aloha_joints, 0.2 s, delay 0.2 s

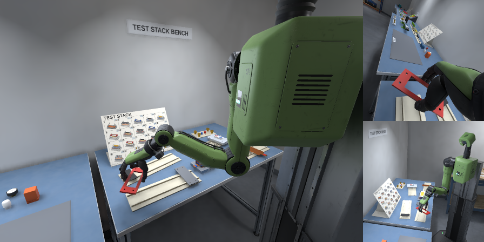R joints -5 1 122 -74 1, 460 -158 130, 10 0 -99, 99 -1 10, 53, tips 14 13 124, 23 81 126, 6 81 126, -10 43 56. Torso joints 829. Base. Camera 256 382 559, 3 -95 -32, -100 -4 1
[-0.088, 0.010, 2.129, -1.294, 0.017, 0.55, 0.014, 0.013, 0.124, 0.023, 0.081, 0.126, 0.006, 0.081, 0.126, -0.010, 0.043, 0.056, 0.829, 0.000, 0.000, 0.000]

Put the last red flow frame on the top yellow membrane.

[-0.089, 0.013, 2.129, -1.293, 0.020, 0.40, 0.014, 0.028, 0.123, 0.023, 0.075, 0.125, 0.007, 0.072, 0.124, -0.010, 0.043, 0.056, 0.829, -0.005, 0.001, -0.259]
